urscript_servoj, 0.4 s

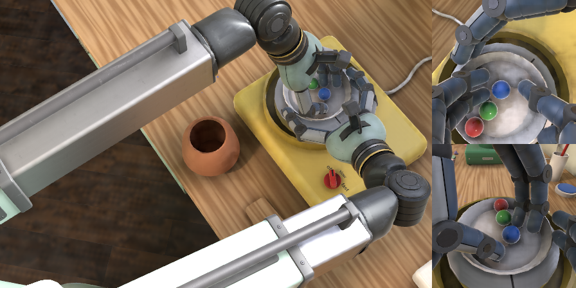R joints 49 70 84 71 -77 -22, 546 -396 114, 76 54 -38, 60 -79 9, 103, tips 0 -61 145, 12 59 147, -12 60 146. L joints -44 87 264 16 -69 32, 554 -399 113, 4 -39 -92, -99 12 -10, 30, tips 0 24 145, 12 -23 146, -12 -23 147. Torso joints 630. Camera 30 -410 1110, 37 15 -91, 19 -98 -9
servoj([0.8510, 1.2198, 0.084, 1.2352, -1.3489, -0.3909]) # right
rq_move(47) # right
set_thumb([0.000, -0.061, 0.145]) # right
set_index([0.012, 0.059, 0.147]) # right
set_middle([-0.012, 0.060, 0.146]) # right
servoj([-0.7649, 1.5102, 0.264, 0.2725, -1.2042, 0.5605]) # left
rq_move(195) # left
set_thumb([0.000, 0.024, 0.145]) # left
set_index([0.012, -0.023, 0.146]) # left
set_middle([-0.012, -0.023, 0.147]) # left
set_torso([0.630])

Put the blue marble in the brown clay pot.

rq_move(50) # right
set_thumb([0.000, -0.060, 0.146]) # right
set_middle([-0.012, 0.059, 0.147]) # right
rq_move(236) # left
set_thumb([0.000, 0.013, 0.144]) # left
set_index([0.012, -0.012, 0.147]) # left
set_middle([-0.012, -0.012, 0.146]) # left
